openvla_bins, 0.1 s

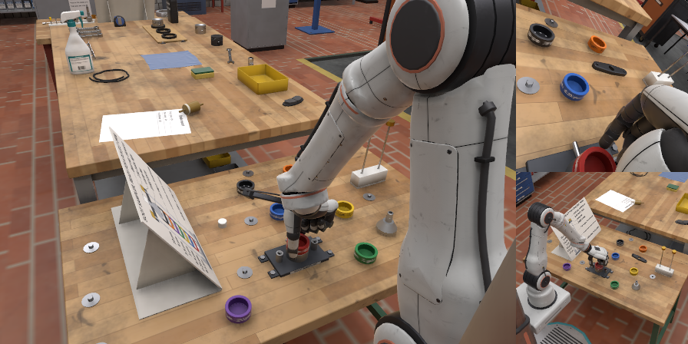R 102 172 961, -2 84 55, 34 -51 79, 44, tips 22 21 177, 22 111 178, 9 61 105, -14 57 92, -30 55 83. Base. Camera 725, 3 -84 -55

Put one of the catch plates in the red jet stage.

128 128 128 128 128 128 82 128 128 128 128 128 128 128 128 128 128 128 128 128 128 128 128 128 128
